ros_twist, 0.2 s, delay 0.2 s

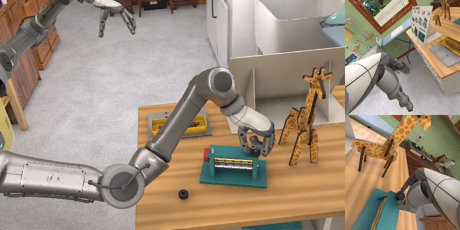R 816 -170 110, -1 1 -100, 87 -50 -1, 17, tips 15 27 134, 16 74 135, 7 47 80, -11 44 71. L 490 464 266, 0 0 -100, -100 0 0, 104, tips 9 10 133, 25 -112 135, 6 -113 135, -11 -113 131. Camera 510 -903 758, 10 83 -55, 98 -17 -8

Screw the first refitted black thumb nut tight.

right_twist: {linear: {x: 0.001, y: 0.005, z: 0.000}, angular: {x: 0.01, y: -0.01, z: 1.08}}
right_gripper: {position: 0.016}
right_thumb: {thumb_x: 0.000, thumb_y: 0.000, thumb_z: 0.000}
right_index: {index_x: 0.000, index_y: 0.000, index_z: 0.000}
right_middle: {middle_x: 0.000, middle_y: 0.000, middle_z: 0.000}
right_ring: {ring_x: 0.000, ring_y: 0.000, ring_z: 0.000}
left_twist: {linear: {x: 0.000, y: 0.000, z: 0.000}, angular: {x: 0.00, y: 0.00, z: 0.00}}
left_gripper: {position: 0.104}
left_thumb: {thumb_x: 0.000, thumb_y: 0.000, thumb_z: 0.000}
left_index: {index_x: 0.000, index_y: 0.000, index_z: 0.000}
left_middle: {middle_x: 0.000, middle_y: 0.000, middle_z: 0.000}
left_ring: {ring_x: 0.000, ring_y: 0.000, ring_z: 0.000}
